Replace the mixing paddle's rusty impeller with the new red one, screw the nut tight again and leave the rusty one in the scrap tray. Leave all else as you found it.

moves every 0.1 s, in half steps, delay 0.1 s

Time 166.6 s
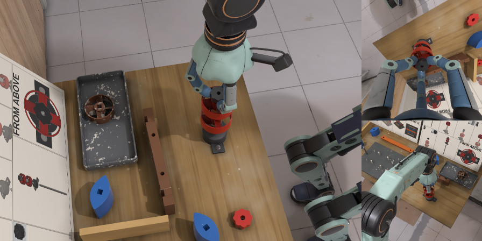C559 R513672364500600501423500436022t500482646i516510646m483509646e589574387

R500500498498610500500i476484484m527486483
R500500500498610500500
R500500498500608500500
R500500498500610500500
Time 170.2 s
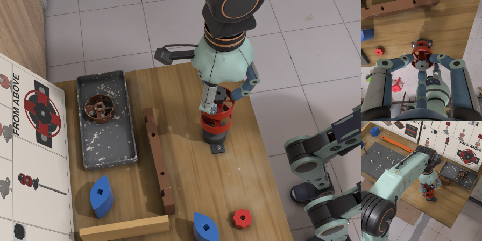C559 R513672364501600500534500594040t500472647i524514646m475514647e589574387

R498500500500390500500
R500500500500390500500
R500500500498392500500
R500498500498392500500
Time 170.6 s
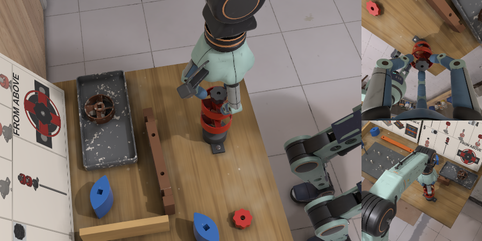C559 R513672364500600500455500589040t500472647i524514646m475514647e589574387

R500500502500390500500
R500500502500392500500
R500500500500390500500
R500500500500392500500
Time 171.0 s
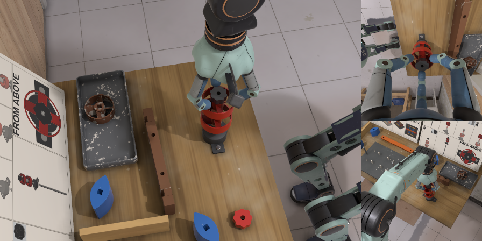C559 R513672364500600500404500528040t500472647i524514646m475514647e589574388

R500500500500390500500
R500500500500390500500
R500500500500390500500
R500500500500392500500
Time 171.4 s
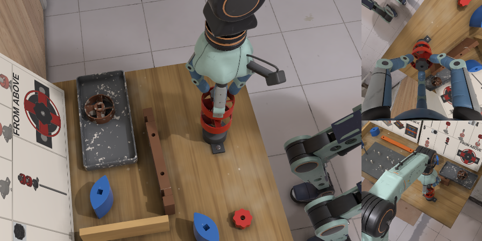C559 R514672364500600500415500448040t500472647i524514646m475514647e590574388

R500500500502392500500
R500500500502390500500
R500500500500392500500
R500500500500392500500
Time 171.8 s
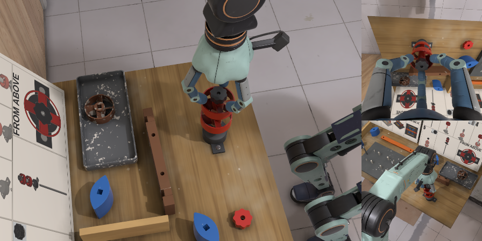C559 R514672364500600500480500402040t500472647i524514646m475514647e589574387

R500498500500390500500
R500500500500392500500
R498500500500392500500
R498500500500392500500
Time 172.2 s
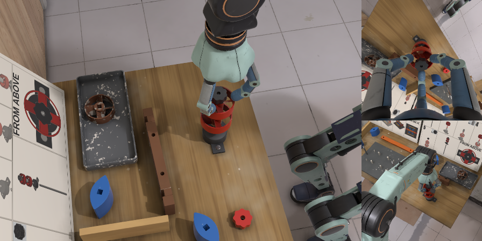C559 R514672364500600500557500418040t500472647i524514646m475514647e590574388

R500500500500392500500
R500500500500406500500
R500500498500420500500
R500500500500440500500
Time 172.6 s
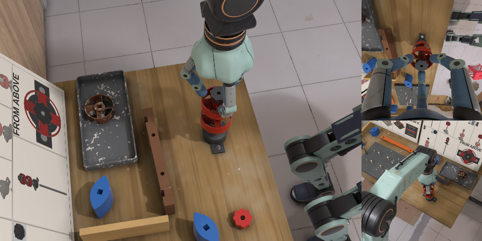C559 R513672364500600500598500479040t500472647i524514646m475514647e589574388

R500500500500458500500
R500500500500478500500
hold
hold
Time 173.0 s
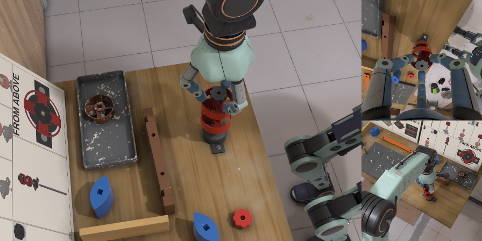C559 R513672364500600500600500505040t500472647i524514646m475514647e589574387

R500500500500500500500t500505500i497498500m504498500
hold
Rt500505500i497498500m504498500
Rt500505500i497498500m504498500
Rt500505500i497498500m504498500
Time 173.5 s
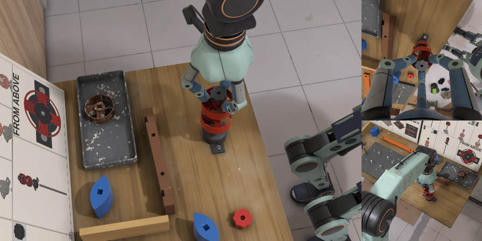C559 R513672364500600500600500505032t500477647i521513646m479512647e589574387

Rt500505500i497498500m504497500
Rt500500499i496498500m504497500
Rt500505498i495497498m506497498
Rt500514493i485491492m515491491
Rt500521489i477486485m524486484
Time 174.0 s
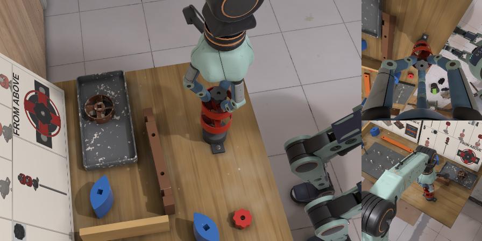C559 R513672364500600500600500505024t500480647i518511647m483510647e589574387

R500500502500502500500t500522488i475485484m525485483
R500500502500516500500
R502500500500532500500t500521489i477485485
R500500500500552500500
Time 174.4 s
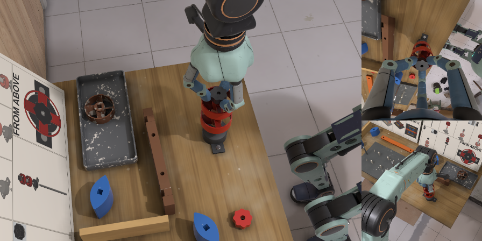C559 R513672364500600500600500497022t500481646i517510646m484510646e589574387

R500500500500570500500m523485484
R500500502500588500500
R500500502500602500500
R500500502500606500500
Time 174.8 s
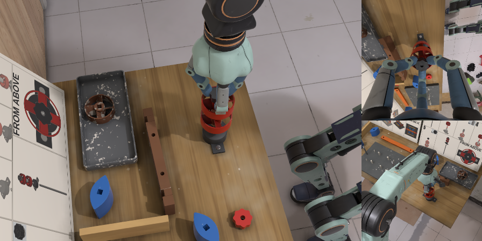C559 R513672364500600500582500443022t500481646i517510646m484510646e589574387

R500500500500608500500
R500500500500610500500
R500500500500610500500m523484484
R500500500500608500500
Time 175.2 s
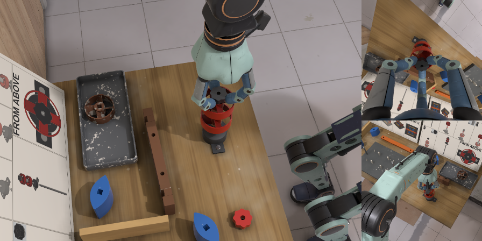C559 R513672364500600500516500401022t500481646i517510646m484510646e589574387

R500500500500610498500
R500500500500608500500
R502500500500610500500
R502500500500608500500
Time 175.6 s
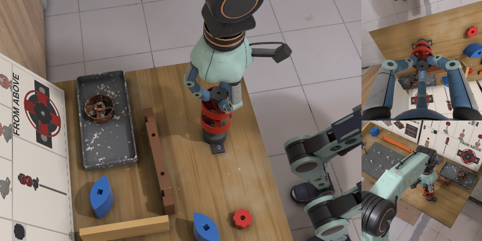C559 R513672364500600500439500421022t500481646i517510646m484510646e589574387

R500500500500610500500m522483484
R500500500500608500500
R500500498500608500500
R500500498500610500500
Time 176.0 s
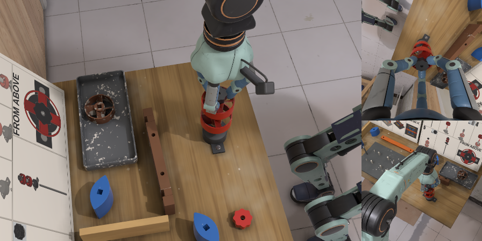C559 R513672364500600500400501491022t500481646i517510646m484510646e589574387

R502500498500610502500
R502500498500610502500
R500500498500610500500
R500500498500610500500i478484485m523483484
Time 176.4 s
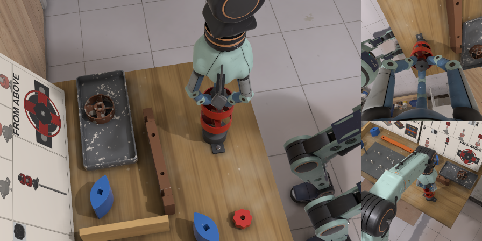C559 R513672364500600500426500567022t500481646i516511646m484510646e589574387

R500500498500610500500
R500500498500610500500
R500500498500610500500
R500500498500608502500
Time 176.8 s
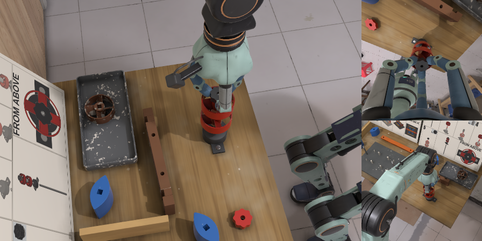C559 R513672364501600500499500600022t500481646i516510646m484510646e589574387

R500500500500606502500
R500500500500596500500
R500500500500578500500
R500500500500560500500
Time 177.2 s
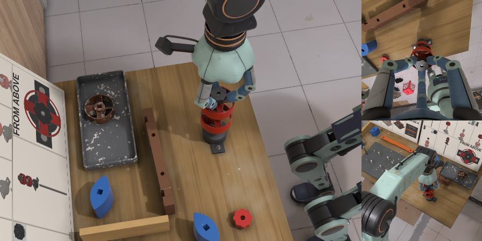C559 R513672364500600500567500575022t500481646i517510646m484510646e589574388

R500500500500542500500i478483485
R500500500500522500500
hold
hold
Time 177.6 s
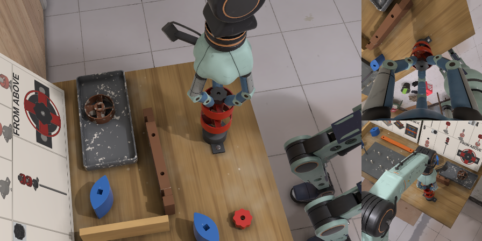C559 R513672364500600500584500554022t500481646i517510646m484510646e589574388

Rt500516492i483487489m517487489
Rt500506498i494495497m506495497
Rt500499500i501500500m499500500
Rt500497500i503502500m497502500
Rt500496500i504502500m496502500
Rt500493500i506503500m494503500
hold
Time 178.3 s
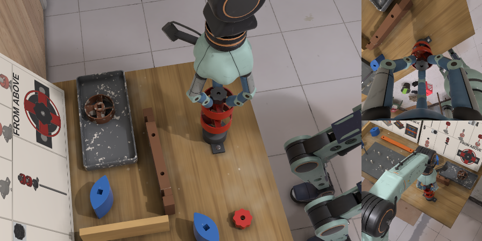C559 R513672364500600500584500555029t500477647i520512646m481511646e589574388

Rt500497500i503501501
R500500500500498500500
R500500500500486500500
R500500500500468500500
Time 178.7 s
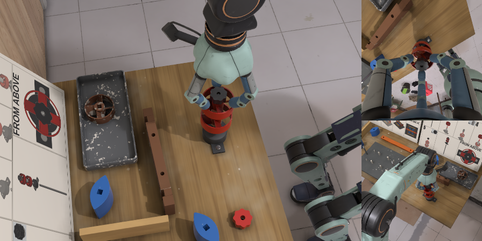C559 R513672364500600500583500555039t500472647i524514647m476514646e589574388

R500500500500448500500
R500500500500430500500
R500500500500412500500
R500500500500400500500
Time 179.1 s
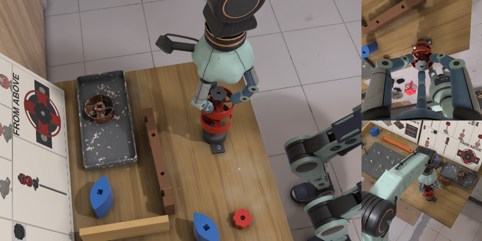C559 R513672364500600500558500581039t500472647i525514647m476514646e589574388

R500500500500394500500
R500500500500390500500
R500500500500392500500
R500500500500392500500
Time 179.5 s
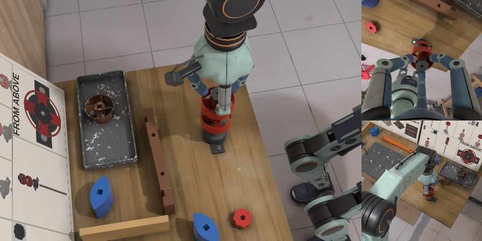C559 R513672364500600500484500599039t500472647i525514647m476514646e589574387

R500500500500392500500
R500498500500390500500
R500498500500390500500
R500500500500390500500
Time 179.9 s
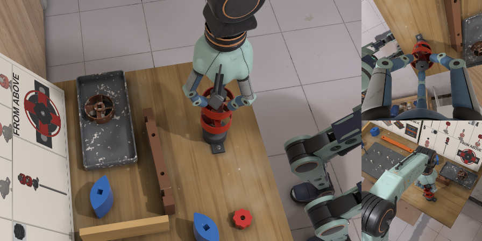C559 R513672364500600500417500556039t500472647i525514647m476514646e589574388

R500502500500390500500
R500500500500392500500
R500500500500392500500
R500500500500390500500
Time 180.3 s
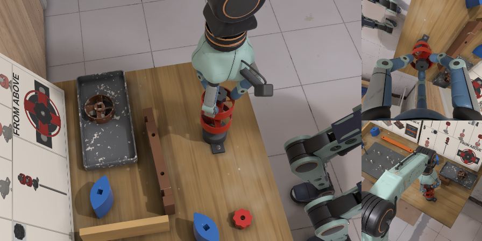C559 R514672364500600500403500477039t500472647i525514647m476514646e589574388

R500500500502390500500
R498500500502390500500
R498500500500390500500
R500500500500392498500
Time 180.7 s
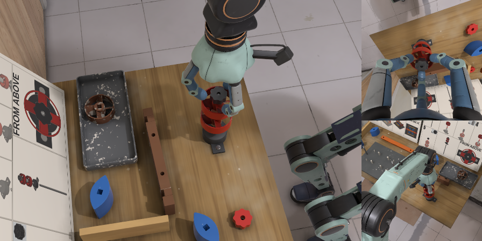C559 R513672364500600500451500413039t500472647i525514647m476514646e589574387

R500500500500390500500
R500502500500390500500
R500500500500392500500
R500500500500392500500
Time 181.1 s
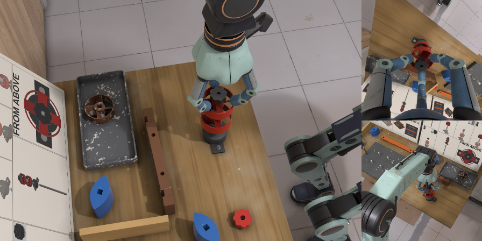C559 R513672364500600500530500405039t500472647i525514647m476514646e589574387

R500500500500390500500
R500500500500394500500
R500500500500404500500
R500500500500422500500
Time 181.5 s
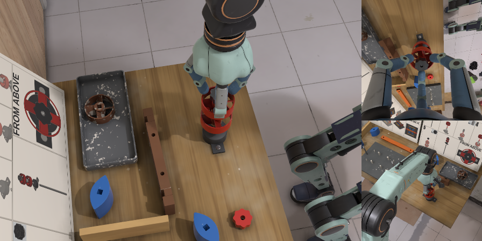C559 R513672364500600500590500456039t500472647i525514647m476514646e589574387

R500500500500440500500
R500500500500458500500
R500500502500478500500
hold
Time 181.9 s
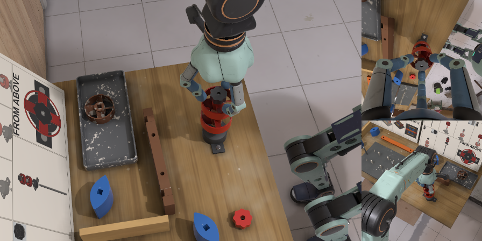C559 R513672364500600500600500502039t500472647i525514647m476514646e589574387

R500500500
R500500500500500500500
hold
R500500500t500505500i495498500m504498500
hold
